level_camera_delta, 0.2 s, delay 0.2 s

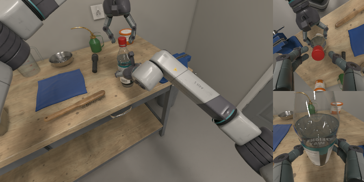R -67 368 508, -38 46 81, 91 0 43, 64, tips 0 -40 145, 12 40 147, -12 40 147. L -71 217 514, 1 100 0, -100 1 2, 53, tips 0 36 146, 12 -35 146, -12 -34 147. Camera 1363, -3 71 70, 100 5 0

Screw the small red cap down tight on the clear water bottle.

R500500500500500500485t500524495i500481497m500480497 L499501501500470502486t500489499i500507500m500508500
